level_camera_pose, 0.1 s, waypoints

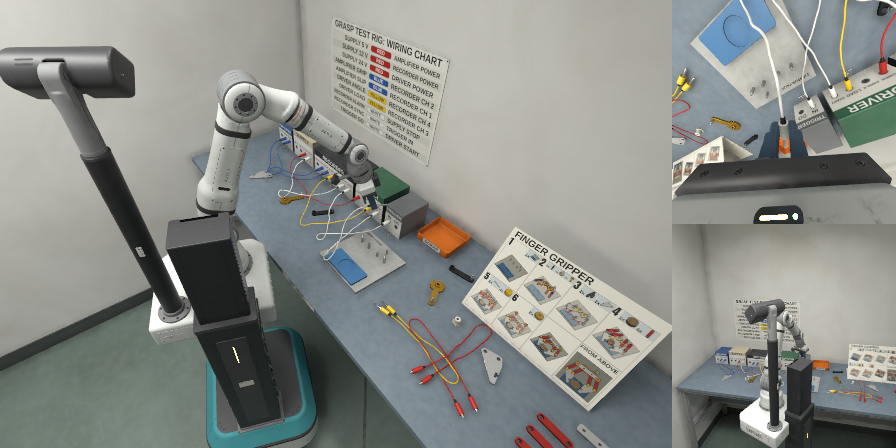R 131 799 959, 33 94 4, -14 1 99, 13. Base. Camera 1015, 0 68 73, 100 -1 0
R533700490533594504486501599013 B500500500

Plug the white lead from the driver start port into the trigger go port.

R537715492533594511466501594000
